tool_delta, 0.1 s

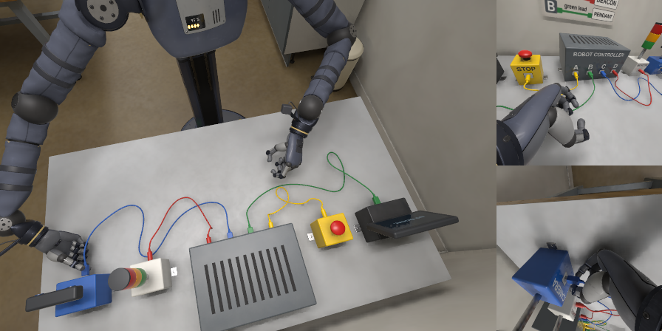R -451 782 6, 87 4 -49, -3 100 1, 8, tips 16 30 124, 16 61 125, 6 45 63, -10 43 56, -22 42 51. L 85 749 306, -67 72 -18, -26 0 97, 14, tips 17 -27 106, 17 -68 108, 6 -44 74, -10 -40 66, -21 -40 59. Base. Camera 826, 2 92 38, 100 -2 0

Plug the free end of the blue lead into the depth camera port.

R489500490503502500503t500498500i499505500m500498504r500497505l500498504 L501501500500500500499t500500500i500500500m500500500r500500500l500500500
